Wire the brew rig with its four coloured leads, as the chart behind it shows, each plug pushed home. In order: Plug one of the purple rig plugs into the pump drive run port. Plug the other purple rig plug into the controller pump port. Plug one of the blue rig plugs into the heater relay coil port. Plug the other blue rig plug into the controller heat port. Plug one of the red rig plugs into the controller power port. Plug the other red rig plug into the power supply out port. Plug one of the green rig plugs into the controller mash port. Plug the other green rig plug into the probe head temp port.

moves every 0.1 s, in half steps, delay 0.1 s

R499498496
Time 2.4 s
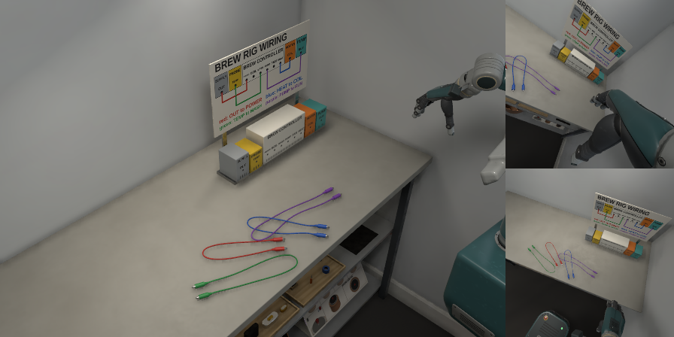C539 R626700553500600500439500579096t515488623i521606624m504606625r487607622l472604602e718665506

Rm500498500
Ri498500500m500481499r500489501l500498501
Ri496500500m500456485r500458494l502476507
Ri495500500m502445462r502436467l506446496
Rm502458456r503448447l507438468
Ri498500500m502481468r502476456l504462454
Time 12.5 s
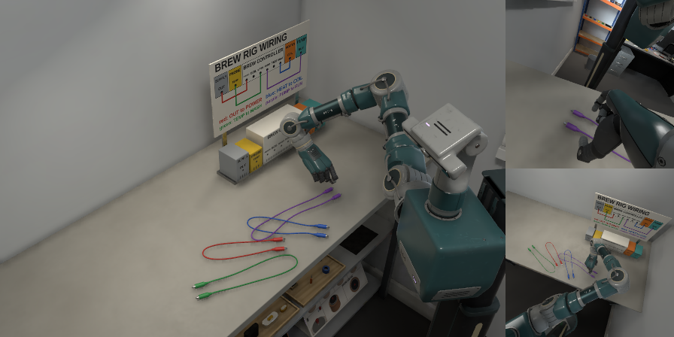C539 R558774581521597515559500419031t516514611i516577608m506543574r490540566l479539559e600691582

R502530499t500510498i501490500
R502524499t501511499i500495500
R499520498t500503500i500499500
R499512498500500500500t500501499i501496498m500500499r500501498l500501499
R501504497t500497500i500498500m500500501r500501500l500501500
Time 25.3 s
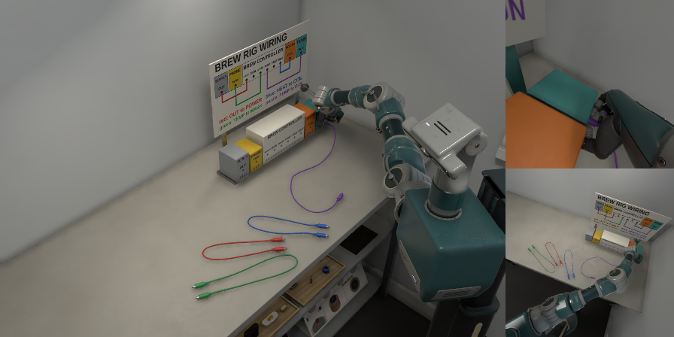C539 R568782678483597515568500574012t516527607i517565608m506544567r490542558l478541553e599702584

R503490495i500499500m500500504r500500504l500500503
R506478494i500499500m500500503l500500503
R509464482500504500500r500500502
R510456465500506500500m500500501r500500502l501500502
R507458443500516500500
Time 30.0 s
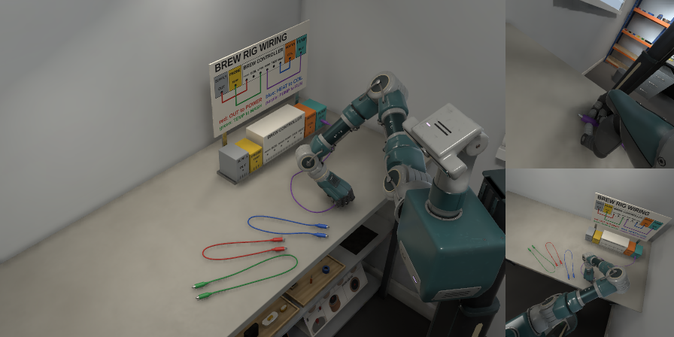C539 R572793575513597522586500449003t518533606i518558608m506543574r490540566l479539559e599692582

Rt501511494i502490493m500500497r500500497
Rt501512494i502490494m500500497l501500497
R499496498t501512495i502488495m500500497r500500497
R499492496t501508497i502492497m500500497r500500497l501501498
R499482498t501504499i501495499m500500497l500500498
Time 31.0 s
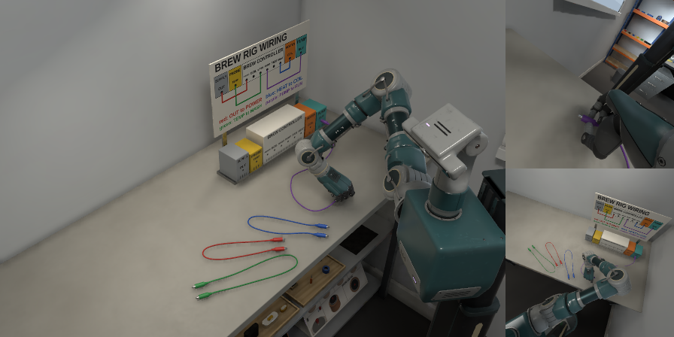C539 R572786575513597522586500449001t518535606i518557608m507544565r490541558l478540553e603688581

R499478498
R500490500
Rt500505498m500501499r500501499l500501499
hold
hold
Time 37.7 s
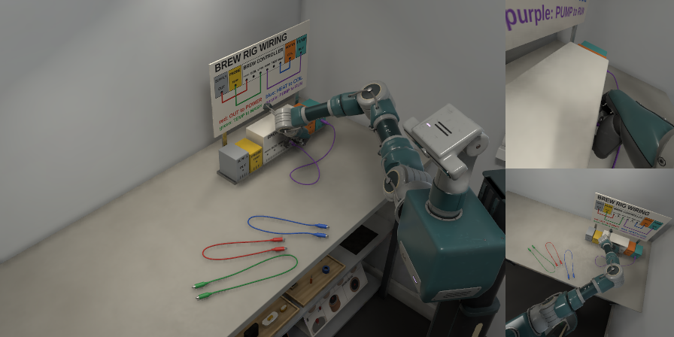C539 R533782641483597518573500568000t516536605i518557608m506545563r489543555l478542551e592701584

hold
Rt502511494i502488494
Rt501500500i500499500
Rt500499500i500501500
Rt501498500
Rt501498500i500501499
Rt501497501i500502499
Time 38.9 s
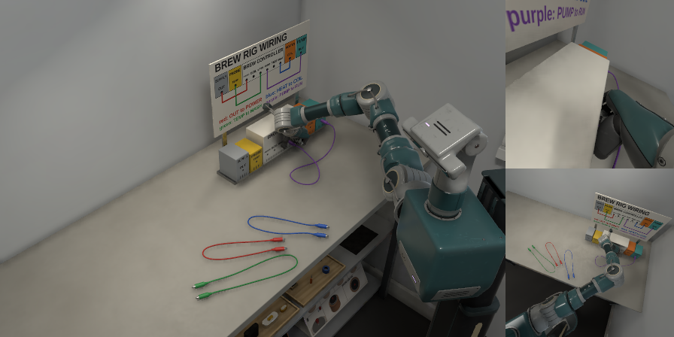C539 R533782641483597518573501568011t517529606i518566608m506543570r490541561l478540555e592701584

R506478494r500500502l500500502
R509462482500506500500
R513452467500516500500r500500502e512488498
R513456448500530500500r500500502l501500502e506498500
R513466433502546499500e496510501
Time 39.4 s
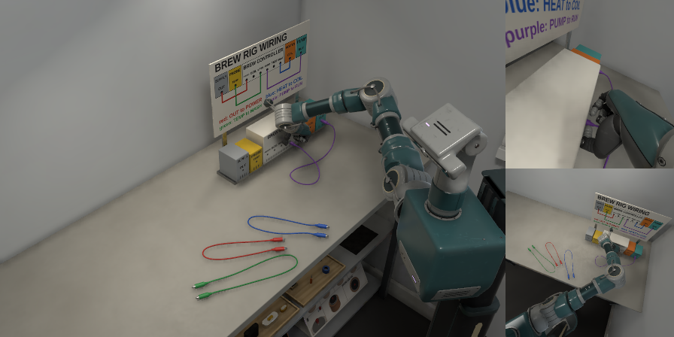C539 R534775637484597519578501563010t517529606i517565608m507543574r490541564l478540558e595697583

R514482422500556500500e485526505
R512494419500560500500r500499501
R510498417500560500500
R508502418499560498500
R507502420497560499500l500499500
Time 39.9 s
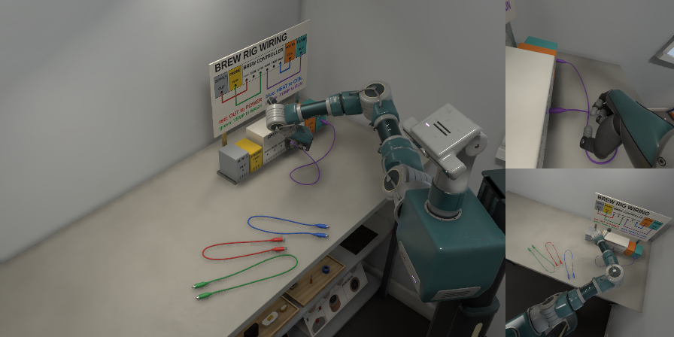C539 R537771620493597525597500525010t517529606i517565608m507543574r490540566l479540559e592702584

R505502423498558501500
R505502423500558500500e477514499
R507504420500560500500e480500498
R511506421499560498500
R509506422498560501500
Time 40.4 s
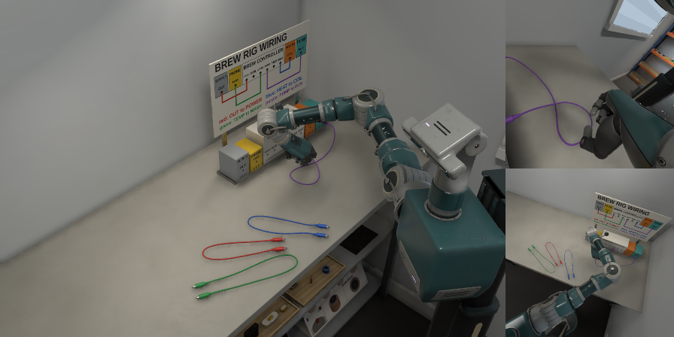C539 R539772601506597525597500474010t517529606i517565608m507543574r490540566l478539559e588706584

R509506420498560501500
R509502420500562500500
R511502421500562500500
R511502421498562501500
R511502421498560501500
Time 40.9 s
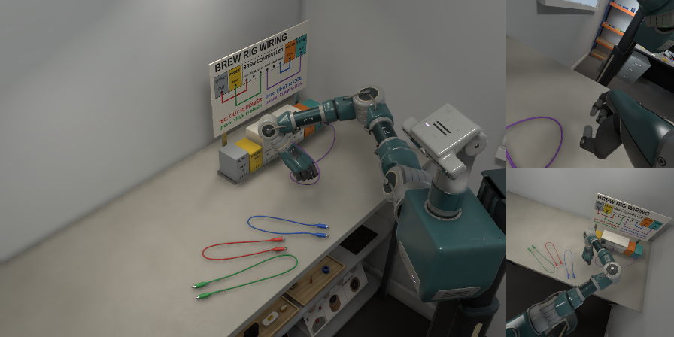C539 R541773582518596519571501430010t517529606i517565608m507543574r490540566l478539559e589704584

R511502421498560501500
R511504421498562501500
R509506422498562501500
R510512424500562500500
R510518426501562502500
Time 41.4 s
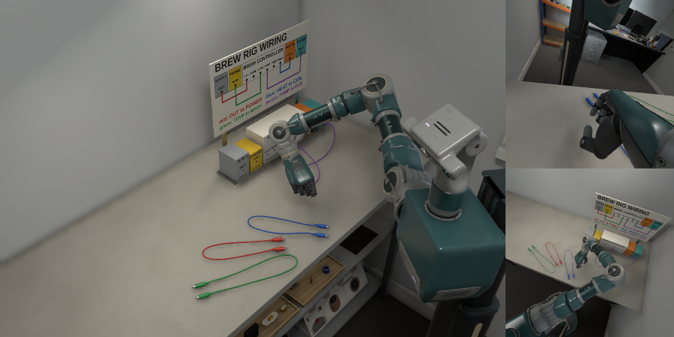C539 R544774562526596507527500404010t517529606i517565608m507543574r490540566l478539559e594694582

R512522429499558503500
R510524438499548503500
R507526450498536501500
R505524463500522500500
R505518475
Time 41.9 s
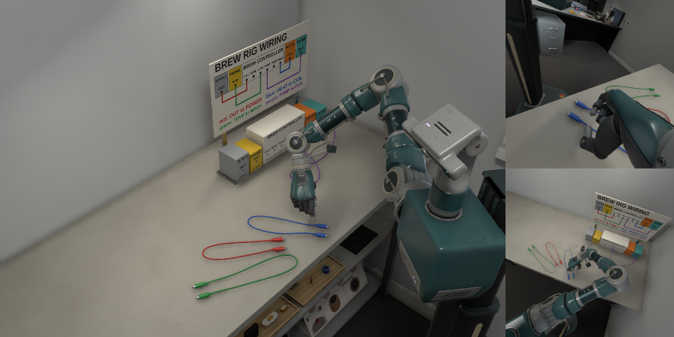C539 R546779545526596496483500401010t517529606i517565608m507543574r490540566l478539559e599686580

hold
hold
hold
R513514496501502502500
R525528492501504502500
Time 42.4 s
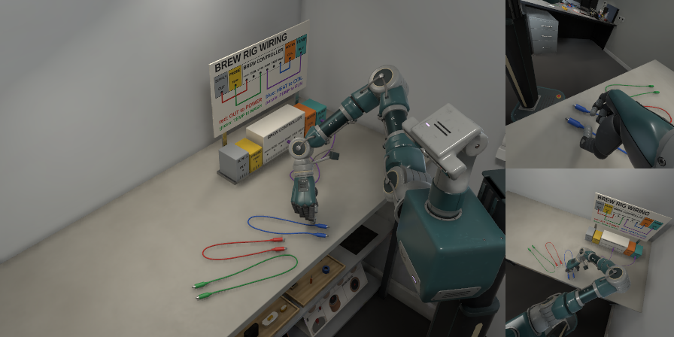C539 R547782542526596495479500402010t517529606i517565608m507543574r490540566l478539559e599686580

R531542490500504500500
R524546490500504500500
R515542493
R505530494
R501516496
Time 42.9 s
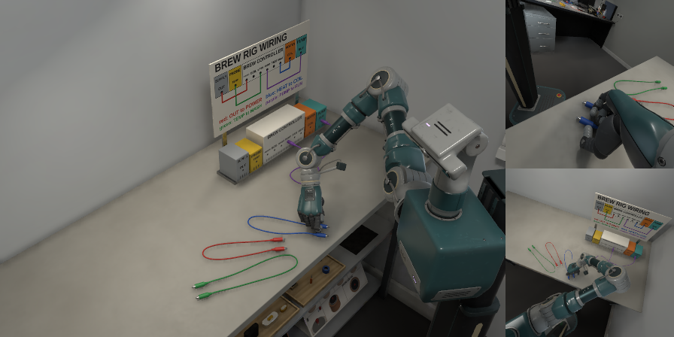C539 R552791541526597494476500403010t517529606i517565608m507543574r490540566l478539559e598688581

R501506497
Rt500499500
hold
hold
Rt500504500i500495500
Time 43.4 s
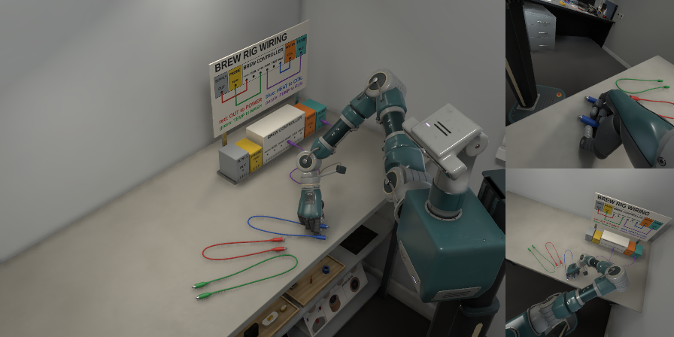C539 R552793540525597494476500403010t517529606i517565607m507543574r490540566l478539559e597689581

hold
hold
Rt500502500i501495500
Rt500502501
Ri501496501
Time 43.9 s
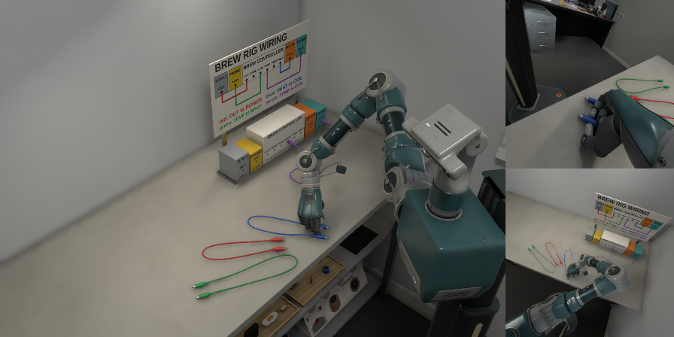C539 R552793541525597494476500403003t518533606i518559607m507543574r490540566l478539559e597689581

Rt500500499i500499499
Rt501505496i501494496m500500498r500501498l501501498
Rt501511494i502490493m500500497r500500497
Rt501512494i502489494m500500497l501501497
R501496497t501508497i501492497m500500497r500500497
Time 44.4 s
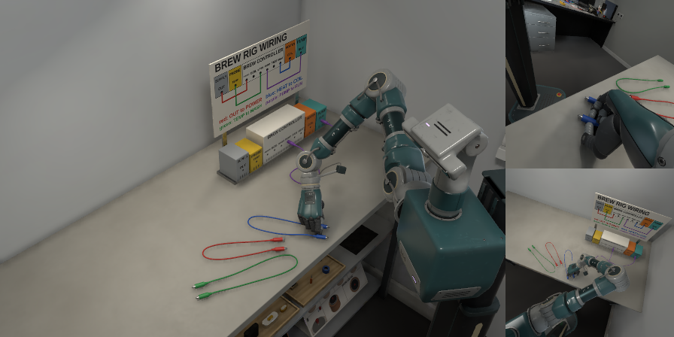C539 R552793541525597494476500403000t518535605i519557606m507543572r490540564l479540558e597689581

R501490497t501504499i500495499m500500497r500500497l501500498
R499482498m500500497l500500498
R499474498m500500497r500500497l500500498
R499468498m500500497l500500498
R501462497
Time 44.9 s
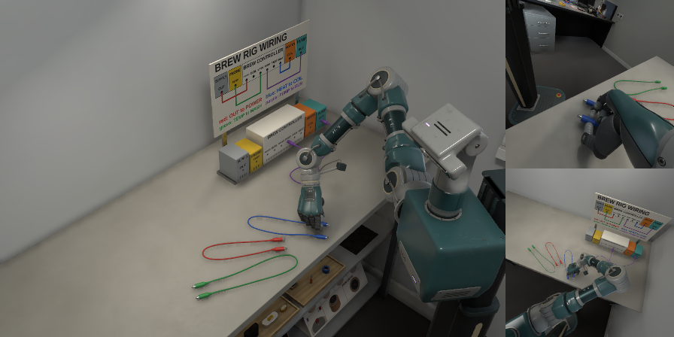C539 R552790541525597494476501403001t518534606i519557608m507543567r490540560l479540554e598687580

R502462499i501494497m500500497r500501497l500501498e521484493
R501466497
R501476497
Rm500501499r500501499l500501499
hold
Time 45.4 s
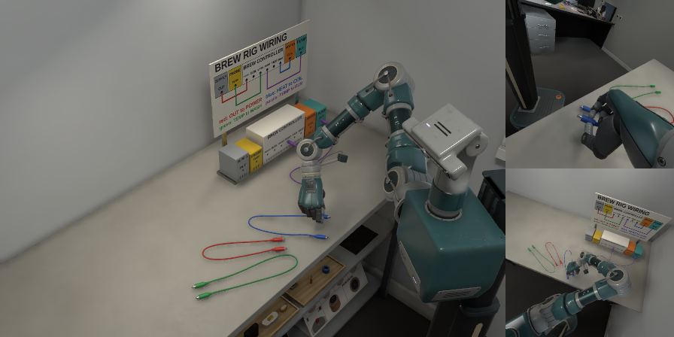C539 R552782540525597494476501403001t518534606i519557608m507543564r490541557l478541552e602683579

hold
R505500515498494501500m500501499r500502499
R509498535500486500500
R515498554500470500500
R520498563500458500500
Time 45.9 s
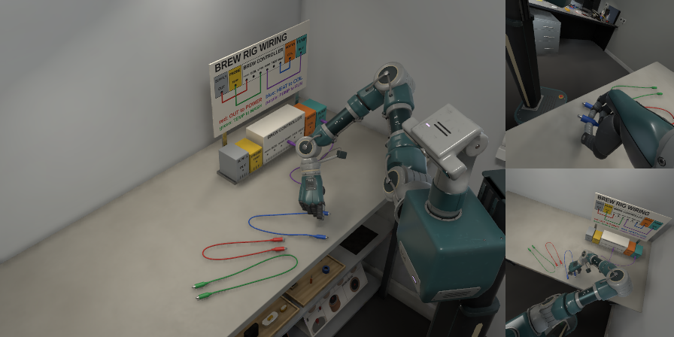C539 R553782545526597496483500402002t518534606i519557608m507545563r490543556l478542551e602683579

R520496571500448500500t500506497i501494496
R519492576500444500500t500507497i501493496
R520492578500442500500t501508496i502491495
R522496577502442499500t501510495i502490494
R522498577502442499500t501511494i502489493
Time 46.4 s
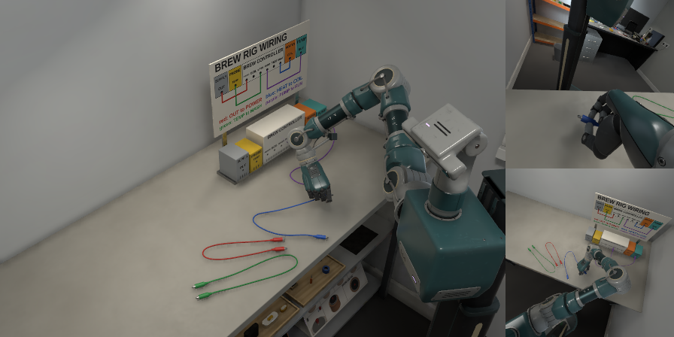C539 R558780565524597506528499404001t518535606i519557607m507545562r490543556l478542551e600686580

R520498578502442499500t502512494i502488493
R520498578500442500500
R520498578500440500500t502514493i503487493
R522496577502440499500
R522494579503442501500e504496499
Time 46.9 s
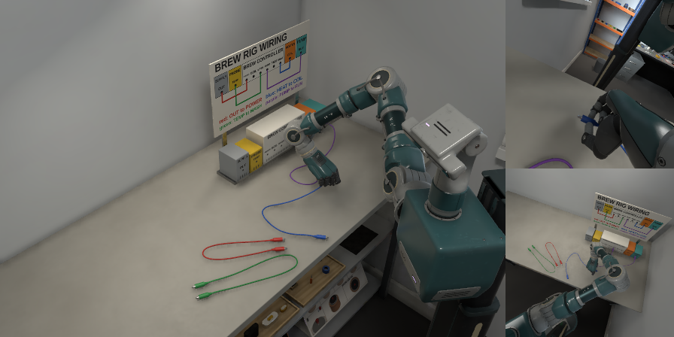C539 R562780585518597517572499430001t518535606i519556607m507545562r490543556l478542551e597687580

R522494579503442501500e508494498
R521494581500442500500
R522496579500440500500
R522496579502440499500
R525496580503442501500
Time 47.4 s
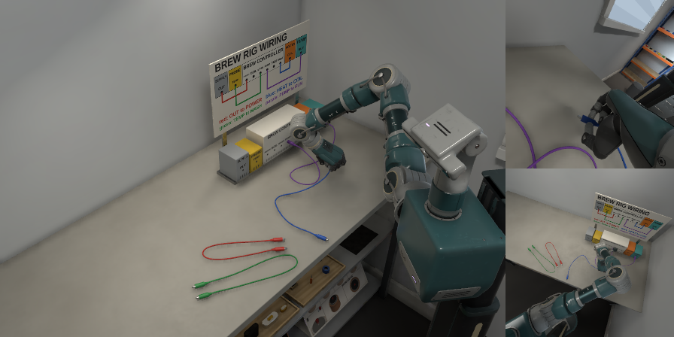C539 R567779606507597523596500474001t518535606i519556608m507545562r490543556l478542551e599685579

R526496582503442501500
R526496582500442500500
R521496581500440500500
R515498583501442502500
R510502581501442502500
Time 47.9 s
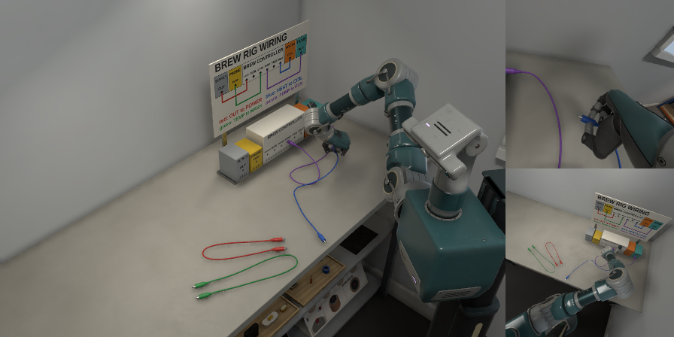C539 R573779629493597522596500529001t518535606i519556608m507545562r490543556l478542551e603678576

R506508580502442499500
R501510577502444499500
R494512569501454502500e507522510
R489510560501464502500
R486506544501478502500
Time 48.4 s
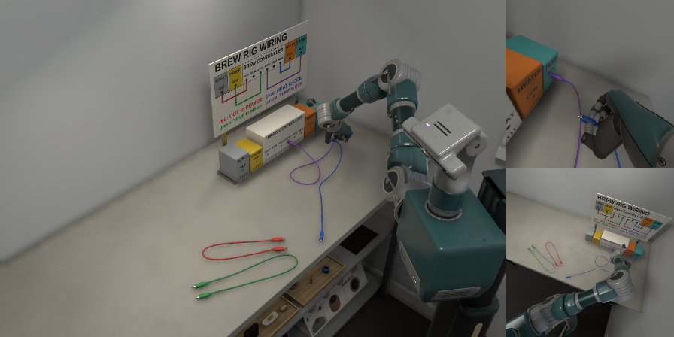C539 R572782648485597517575500566001t518535606i519556608m507545562r490543556l478542551e605680577

R486502529503488501500
R489500512t501512494i502489493
Rt501507497i501493496l500500499
Rt501506498i500494497
hold
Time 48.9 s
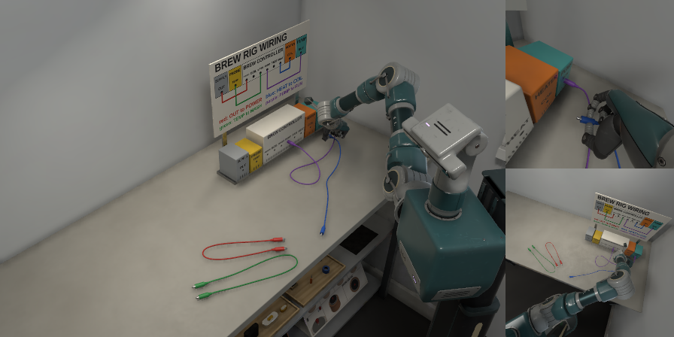C539 R570782652484597517572500570001t517535606i521556608m507545562r490543556l478542551e604682578

hold
Rt501507497
hold
R495498504
R483498514
R474500523500502500500
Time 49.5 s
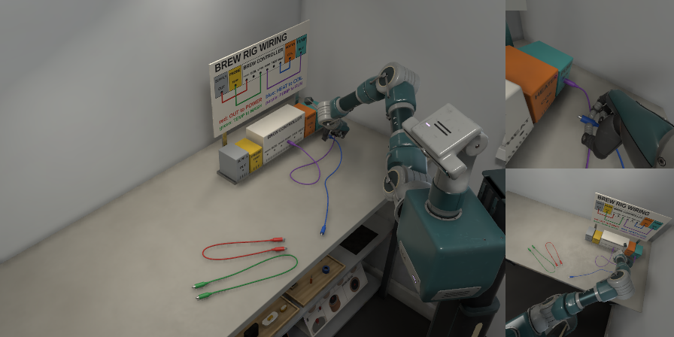C539 R570782652483597517572500569002t518534607i519556608m507545562r490543556l478542550e604682578

R469502528
R469502528
R472500525
R477498522
R480498517
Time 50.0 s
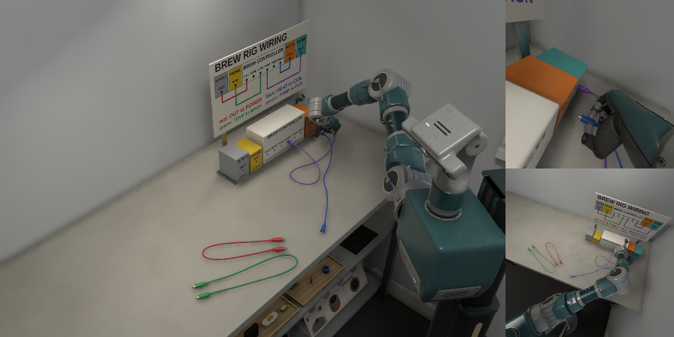C539 R562783660484597517573500569002t518534607i519556608m507545562r490543556l478542550e599691582

R485496513
R488498508501500502500
R491498505
R493498504
R493498504
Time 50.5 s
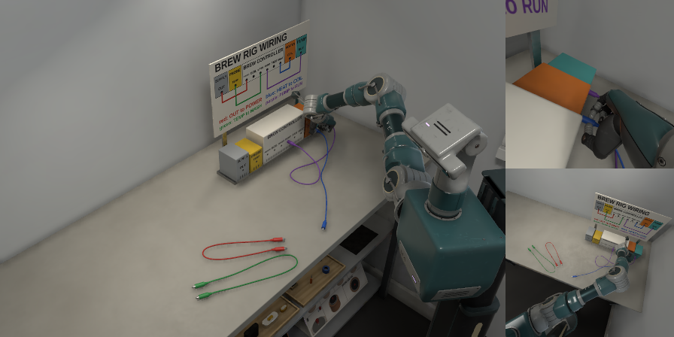C539 R559782663483597517573500569002t518534607i519556608m507545562r490543556l478542550e597694583

R495498504
R494498502t502508496l501500501
Rt502509495i501492496
Rt503510495i502491495
Rt502512494i502490494
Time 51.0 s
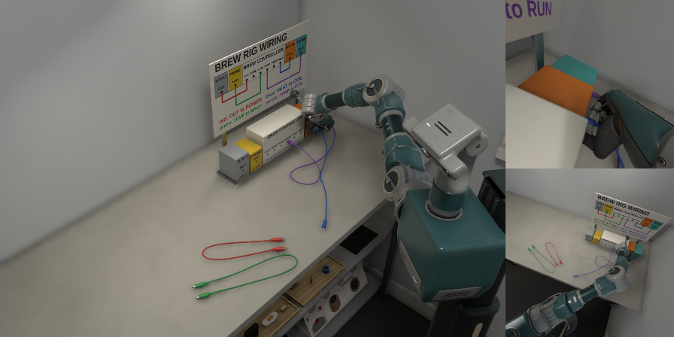C539 R558782664483597517573500569001t517535606i518556608m507545562r490543556l478542551e597695583

Rt503513493i503488493
Rt503516491i503485491
R494498500t504521487i505481487
R490498501i505480486
R487498504t504522487
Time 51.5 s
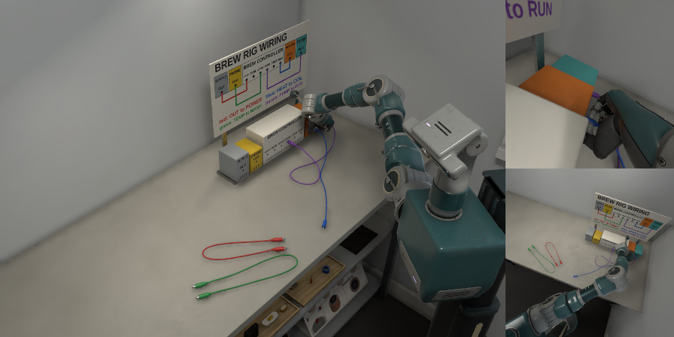C539 R558782664483597517573500569000t517536605i519556608m507545562r490543556l478542551e596695583

R487498504i505479486
R485498505
R485500505i505479485
R487500506
R485500507
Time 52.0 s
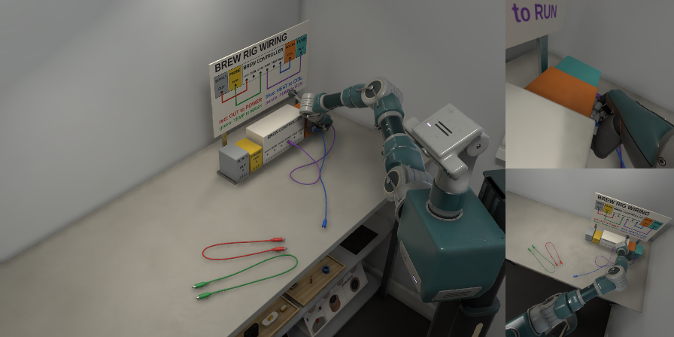C539 R557782665483597517573500568000t516536606i518557608m507545562r490543556l478542551e596697583

hold
R487500506
hold
hold
R494500502
R499500498
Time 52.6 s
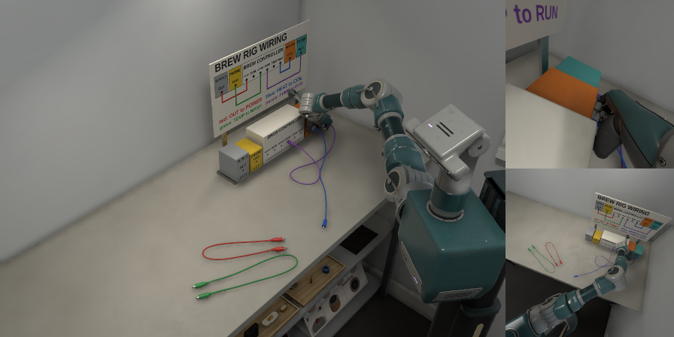C539 R556782665484597518573500568000t515536605i518557608m507545562r490543556l478542551e595698583

R499500498
hold
hold
Rt502511494i502488493
Rt499500500i500499500
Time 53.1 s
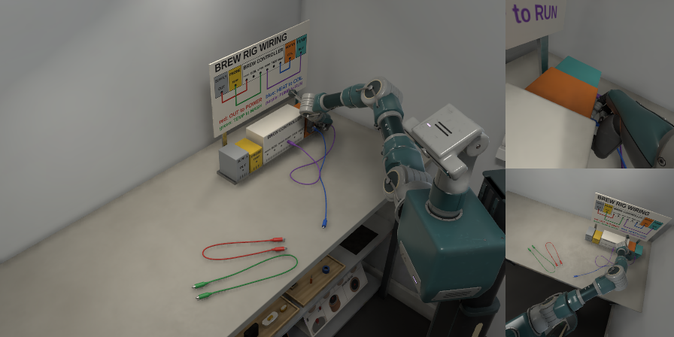C539 R556782665483597518573500569000t516536606i518557608m507545562r490543556l478542551e595697583

R496500499t500499500i499500500
Rt500498500i495502499
Rt501498500i498502499
R499498496t500497501i499502499
Rt501493500i499507499m500499504r500498503l500499503
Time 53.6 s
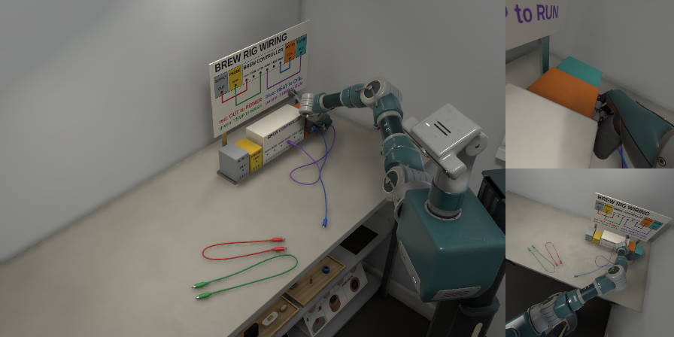C539 R556782666483597517573500569003t516534606i519560608m507545562r490543556l478542551e595697583

Rt501495501i498507500m500498507r500499503
Rt502498500i499505500m500499508r500498506l500498506
Ri500501500m500500507r500499504
R503492497i500499500m500500505l500500503
R505478494r500500502l501500502
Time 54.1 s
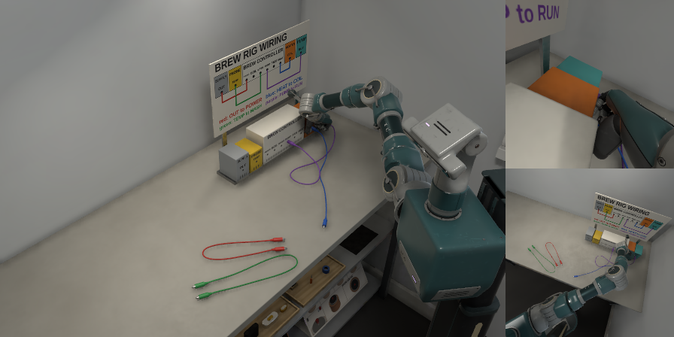C539 R556782665483597517573500569011t517529606i517567608m507544571r490541562l478539556e596697583

R507464483500496500500i500499500r500500502
R508454466500490500500
R508452445500478500500r500500502l500500501e542442481
R503462422500462500500e554432473
R502478405500450500500e557434468
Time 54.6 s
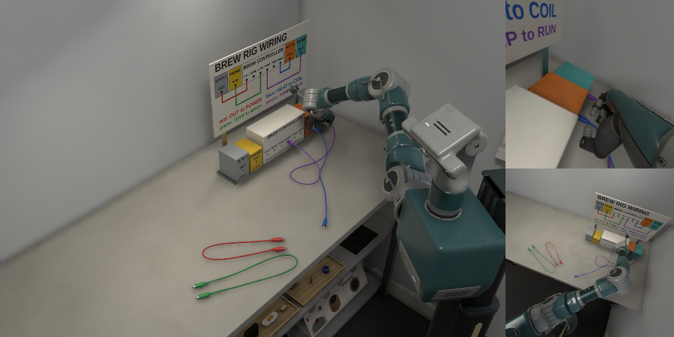C539 R557774660482597516567500574010t518529606i517565608m507543574r490541564l479539559e601687580

R503494396500444500500r500499501
R503504394500444500500
R501504395498444501500
R499502398498442501500
R499500398498442501500
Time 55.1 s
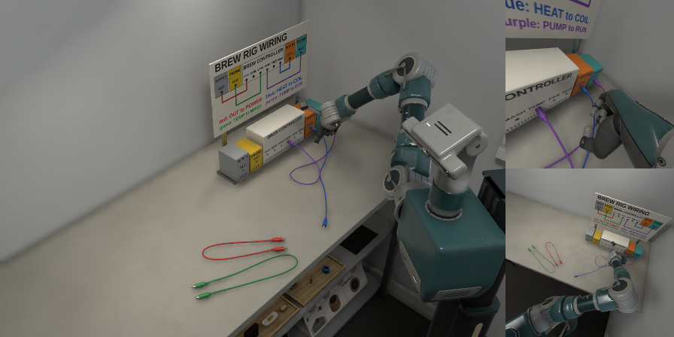C539 R557772634477597507527499596010t518529606i517565608m507543574r490540566l479539559e615671571

R499502396498442501500
R497504396498442501500
R498504398499442503500
R499504398501444502500
R501502395500444500500e552506478
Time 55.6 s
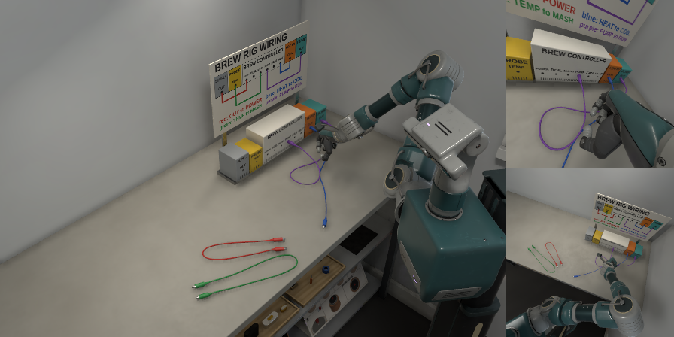C539 R557772606476597493471500596010t518529606i517565608m507543574r490540566l479539559e632668562

R499502396498442501500e544508480
R497502396498442501500e538510482
R495502397498442501500e529508487
R495504397500444500500e516504491
R496508399500444500500e501496497
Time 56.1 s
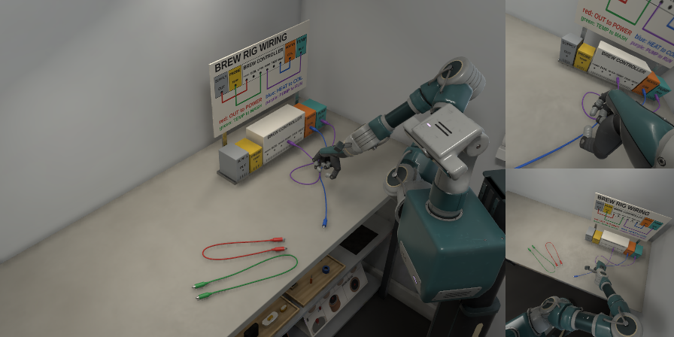C539 R557773582481597483432500574010t518529606i517565608m507543574r490540566l479539559e641670558

R496514401499444498500e487496506
R497518409497448499500
R496522421498456501500
R496526434498466501500
R497524449500478500500
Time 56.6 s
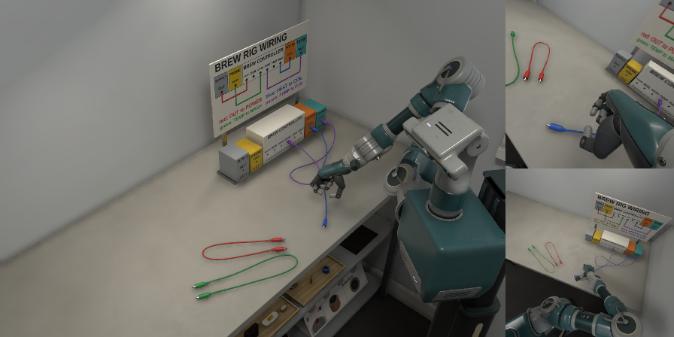C539 R557777557491597476406500533010t518529606i517565608m507543574r490540566l479539559e640672561

R499522463500488500500
R499516477500494500500
hold
hold
hold
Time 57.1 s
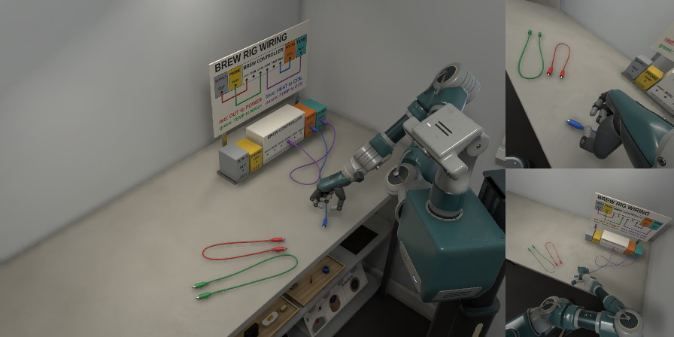C539 R556781550493597475403500525010t518529606i517565608m507543574r490540566l479539559e640676563

hold
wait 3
R495516485e514538512
R494532473
R493546471
R494548481
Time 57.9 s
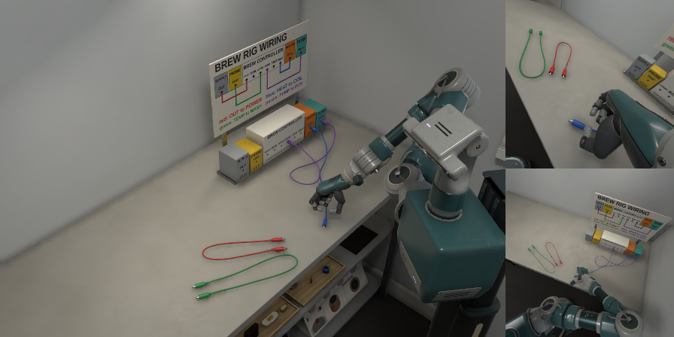C539 R556784548493597475403500525010t518529606i517565608m507543574r490540566l479539559e643683565

R496544489
R498532494
R499516498
hold
R499504498t500499501
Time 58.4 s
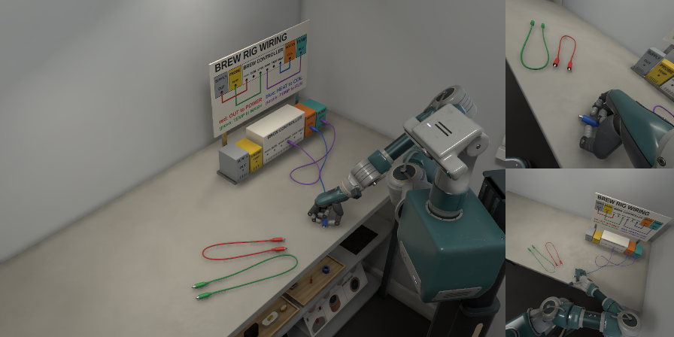C539 R555793545493597475403500525010t518530606i518565607m507543574r490540566l479539559e645697569

hold
hold
Rt500504501i501496501
hold
Ri501495501
Rt499503500i500495500
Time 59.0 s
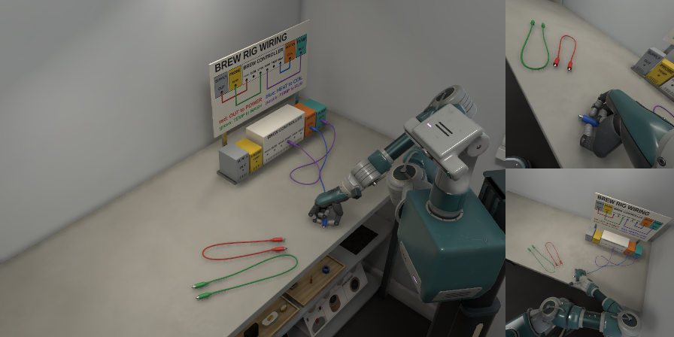C539 R555793545493597475403500525005t518532606i518562608m507543574r490540566l479539559e645697569

Ri500495500
Ri500495500
Rt500500499i500498499
Rt501506497i501494496m500500498r500500498l500500498
Rt501511494i502490493m500500497r500500497
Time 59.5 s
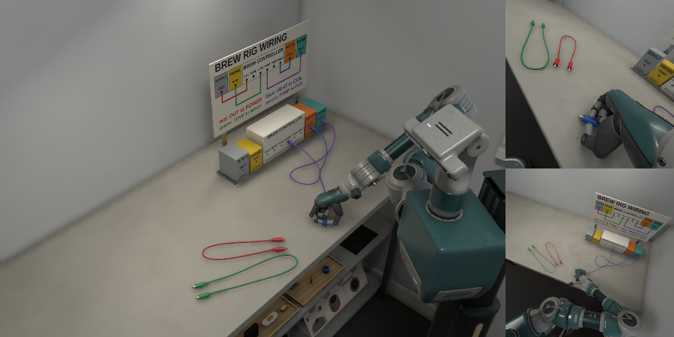C539 R555793545493597475403500525002t518533606i518558607m507543574r490540566l479539559e645697569

Rt501512494i502489494m500500497l501500497
R500498500t501512495i502488495m500500497r500500497
R500492500m500500497r500500497l501501498
R499482498t501510496i502490495m500500497l500501498
R499472498t500506498i501494497m500500497r500500497l500500498
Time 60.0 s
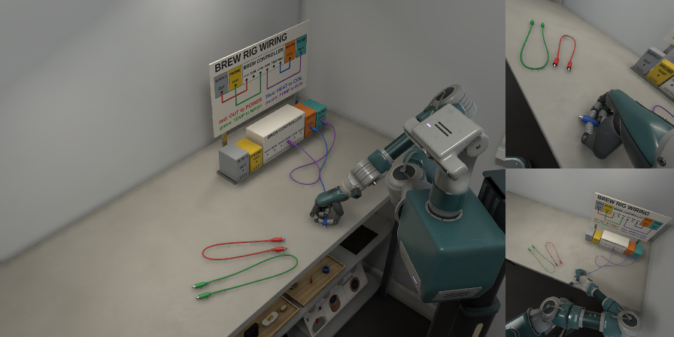C539 R555792546494597475403500525000t518535605i519557608m507543568r491540561l479540555e645695569

R499464498t501504498i501495497m500500497l500500498
R500462500m500500497r500501497l500501498
R498472501m500500497l500501498
R497486499t500505498m500501498l500501498
Rr499501499
